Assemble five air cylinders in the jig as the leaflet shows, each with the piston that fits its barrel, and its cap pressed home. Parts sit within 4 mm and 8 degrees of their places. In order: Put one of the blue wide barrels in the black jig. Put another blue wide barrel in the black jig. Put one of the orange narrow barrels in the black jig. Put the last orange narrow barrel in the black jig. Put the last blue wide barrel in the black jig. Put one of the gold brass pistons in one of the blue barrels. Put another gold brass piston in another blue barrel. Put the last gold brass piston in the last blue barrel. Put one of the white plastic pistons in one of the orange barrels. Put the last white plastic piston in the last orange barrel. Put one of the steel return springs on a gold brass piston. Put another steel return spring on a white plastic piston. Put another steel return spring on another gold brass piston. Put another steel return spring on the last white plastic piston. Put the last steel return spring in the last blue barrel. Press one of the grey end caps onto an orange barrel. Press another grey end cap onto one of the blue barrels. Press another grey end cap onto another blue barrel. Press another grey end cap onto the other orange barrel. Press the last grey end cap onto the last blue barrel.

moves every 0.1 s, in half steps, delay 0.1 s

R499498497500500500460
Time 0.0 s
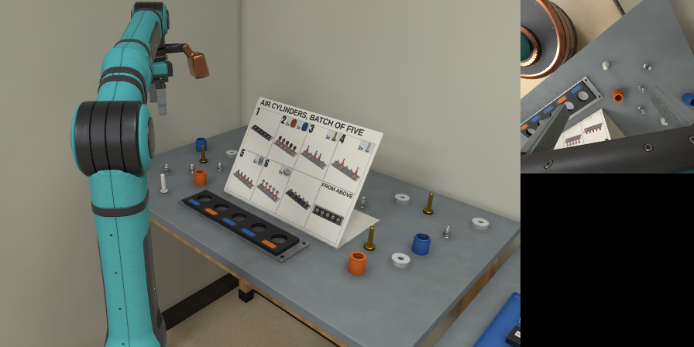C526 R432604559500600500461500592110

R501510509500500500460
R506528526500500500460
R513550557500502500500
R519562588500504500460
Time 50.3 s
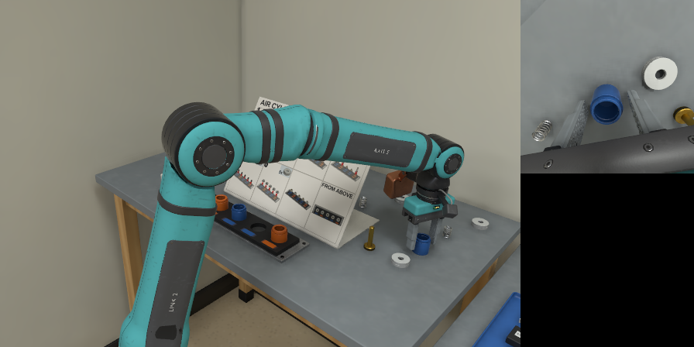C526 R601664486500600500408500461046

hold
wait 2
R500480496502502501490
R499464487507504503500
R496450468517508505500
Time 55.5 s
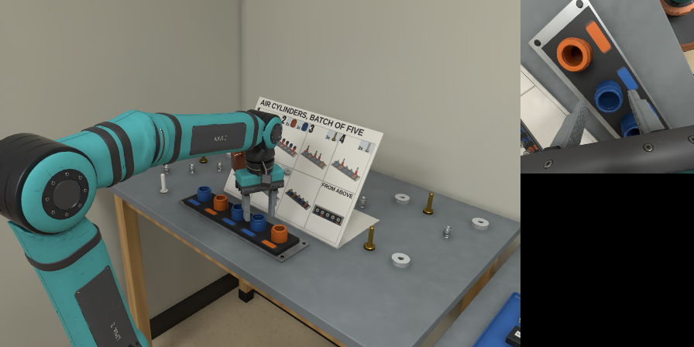C526 R503655504500600500408500461056

R554408510
R574400514504502502500
R584394516504502502500
R592392519504502502500
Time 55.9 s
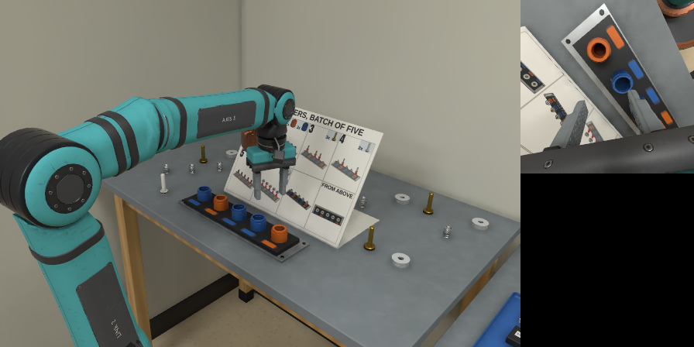C526 R511640506499600501408500461056

R593390516504500502500
R594392519504502502500
R594396519504502502500
R597398522504502500500
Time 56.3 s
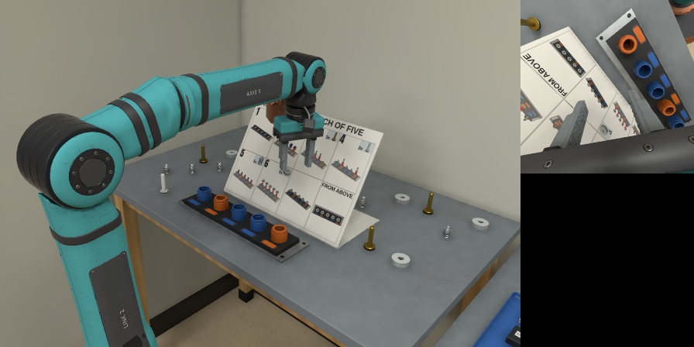C526 R526622509498600504407499462056

R599400522506500500472
R603406523
R606414526506502502500
R610428532504502501500
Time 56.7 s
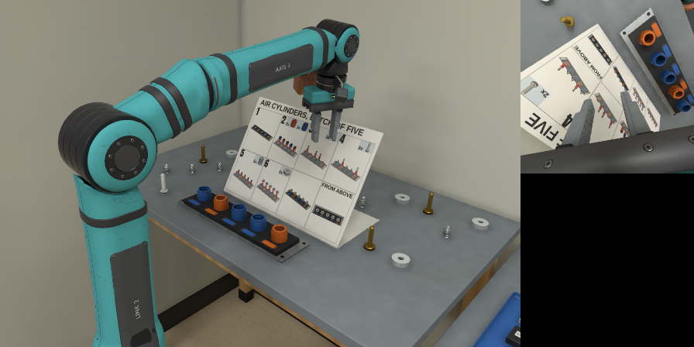C526 R543605513497600508407500463028

R610442538504502501500
R608460541504500501500
R606476542
R603494539504500500500
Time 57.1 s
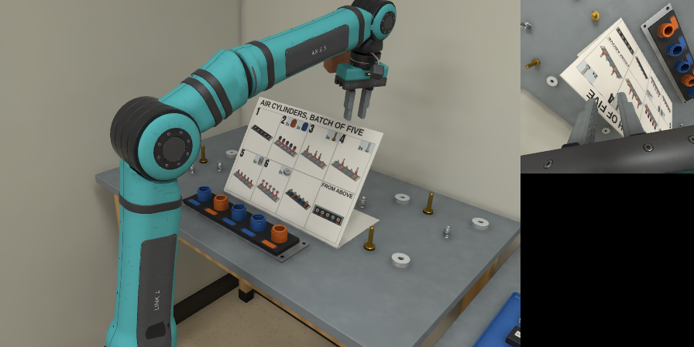C526 R561594519496599510407500464028

R599508537504500500500
R594522533
R592536533504500501500
R594556529504500501500
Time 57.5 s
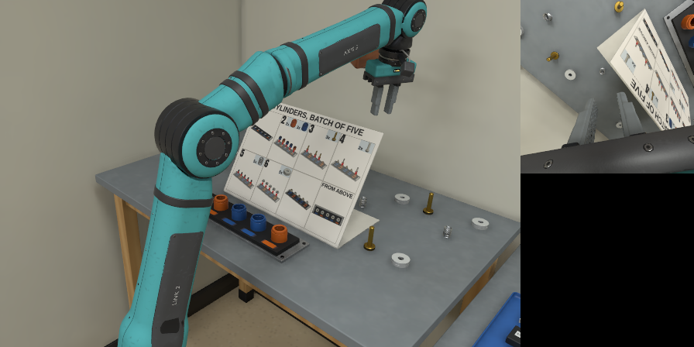C526 R579594525495599512407500464028

R596572523506498502500
R594588518
R589598514506498500500
R583606512
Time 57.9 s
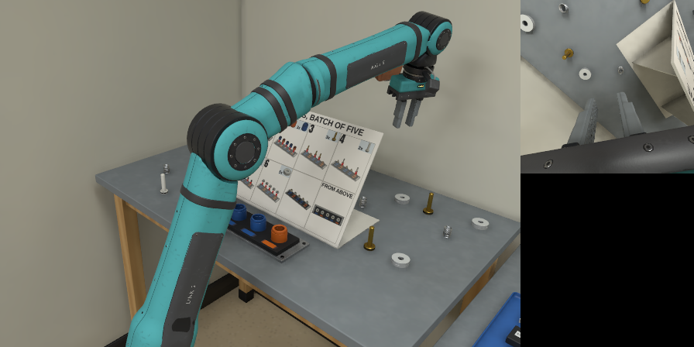C526 R595606530494599514407500463028

R580612509506498502500
R578614508
R576618503504498501500
R570616502504500500500
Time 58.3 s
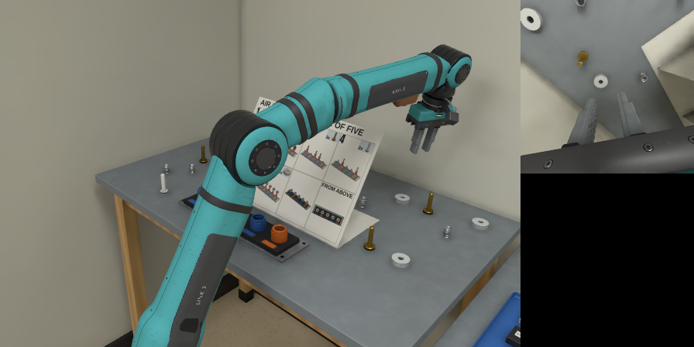C526 R609625532492598517408499462028

R558610501504500500500
R540596501
R524578499
R510546497
